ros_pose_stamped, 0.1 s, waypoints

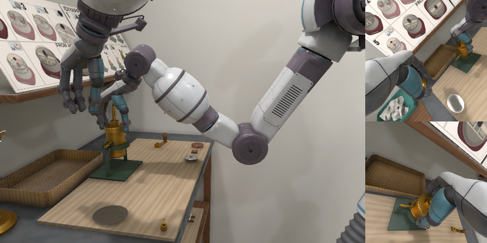R 734 -294 179, -1 -2 -100, 86 -52 0, 82, tips 21 7 153, 30 109 155, 5 109 155. L 724 -11 304, 0 0 -100, -83 55 0, 30, tips 21 -32 153, 30 -83 155, 5 -83 154. Base. Camera 476 667 433, 2 -97 -24, -100 -2 0
right_pose: {position: {x: 0.7341, y: -0.2944, z: 0.1791}, orientation: {x: 0.871, y: 0.491, z: -0.011, w: 0.005}}
right_gripper: {position: 0.0822}
right_thumb: {thumb_x: 0.0212, thumb_y: 0.0066, thumb_z: 0.1533}
right_index: {index_x: 0.0296, index_y: 0.1092, index_z: 0.1548}
right_middle: {middle_x: 0.0055, middle_y: 0.1094, middle_z: 0.1549}
left_pose: {position: {x: 0.7242, y: -0.0115, z: 0.3037}, orientation: {x: -0.473, y: 0.881, z: -0.002, w: 0.000}}
left_gripper: {position: 0.0304}
left_thumb: {thumb_x: 0.0212, thumb_y: -0.0323, thumb_z: 0.1533}
left_index: {index_x: 0.0298, index_y: -0.0831, index_z: 0.1547}
left_middle: {middle_x: 0.0053, middle_y: -0.0832, middle_z: 0.1543}
base: {forward: 0.0000, left: 0.0000, turn_left: 0.000}

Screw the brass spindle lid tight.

right_pose: {position: {x: 0.7332, y: -0.2950, z: 0.1791}, orientation: {x: 0.792, y: 0.611, z: -0.004, w: 0.001}}
right_gripper: {position: 0.0819}
right_thumb: {thumb_x: 0.0210, thumb_y: 0.0068, thumb_z: 0.1533}
right_index: {index_x: 0.0298, index_y: 0.1094, index_z: 0.1548}
right_middle: {middle_x: 0.0055, middle_y: 0.1092, middle_z: 0.1550}
left_pose: {position: {x: 0.7241, y: -0.0119, z: 0.3033}, orientation: {x: -0.468, y: 0.884, z: 0.001, w: 0.002}}
left_gripper: {position: 0.0299}
left_thumb: {thumb_x: 0.0213, thumb_y: -0.0322, thumb_z: 0.1533}
left_index: {index_x: 0.0298, index_y: -0.0828, index_z: 0.1549}
left_middle: {middle_x: 0.0054, middle_y: -0.0827, middle_z: 0.1542}
base: {forward: -0.0001, left: -0.0001, turn_left: 0.000}
